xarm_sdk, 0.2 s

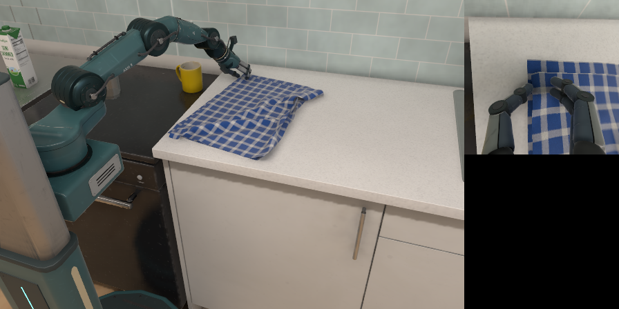R 756 -194 81, 58 -29 -76, -17 -96 23, 24, tips 0 -20 122, 10 19 123, -10 18 124. Camera -503 -665 699, 75 31 -58, 36 -93 -4
arm.set_servo_cartesian([755.8, -193.8, 80.7, 163.1, -37.2, 0.6])
arm.set_gripper_position(193)
arm.move_thumb(0.0, -19.6, 122.1)
arm.move_index(9.7, 19.4, 123.3)
arm.move_middle(-9.7, 18.2, 123.5)

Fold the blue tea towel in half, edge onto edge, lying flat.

arm.set_servo_cartesian([755.7, -193.7, 80.8, 163.1, -37.2, 0.6])
arm.set_gripper_position(110)
arm.move_thumb(0.0, -16.6, 121.1)
arm.move_index(9.7, 16.4, 122.3)
arm.move_middle(-9.7, 15.2, 122.5)
